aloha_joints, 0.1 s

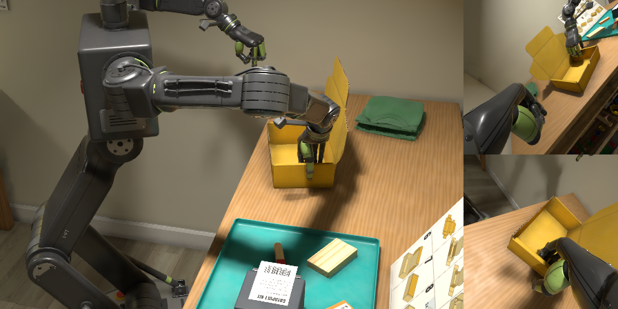R joints 103 36 -127 92 -55 41 127, 477 -141 899, -1 -17 -99, 7 98 -17, 40, tips 15 20 124, 21 75 125, 4 75 125, -12 75 121, -27 76 109. L joints 58 90 -62 119 107 -37 -25, 426 297 1022, 19 -18 -97, -70 66 -26, 0, tips 21 -44 81, 18 -48 125, 6 -43 74, -10 -40 67, -22 -38 60. Torso joints 446. Base. Camera 67 -1422 1732, 14 85 -50, 98 -17 -2
[1.017, 1.574, -1.088, 2.080, 1.876, -0.640, -0.429, 0.00, 0.021, -0.044, 0.081, 0.018, -0.048, 0.125, 0.006, -0.043, 0.074, -0.010, -0.040, 0.067, -0.022, -0.038, 0.060, 1.795, 0.634, -2.222, 1.601, -0.955, 0.708, 2.223, 0.42, 0.015, 0.020, 0.124, 0.021, 0.075, 0.125, 0.004, 0.075, 0.125, -0.012, 0.075, 0.121, -0.027, 0.076, 0.109, 0.446, 0.000, 0.000, 0.000]

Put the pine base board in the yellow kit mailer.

[1.016, 1.574, -1.088, 2.081, 1.876, -0.639, -0.429, 0.00, 0.021, -0.044, 0.081, 0.017, -0.048, 0.125, 0.006, -0.043, 0.074, -0.010, -0.040, 0.066, -0.022, -0.038, 0.060, 1.848, 0.645, -2.211, 1.624, -0.941, 0.749, 2.245, 0.42, 0.015, 0.020, 0.124, 0.021, 0.074, 0.125, 0.004, 0.075, 0.125, -0.012, 0.075, 0.121, -0.027, 0.077, 0.109, 0.446, 0.000, 0.000, 0.000]
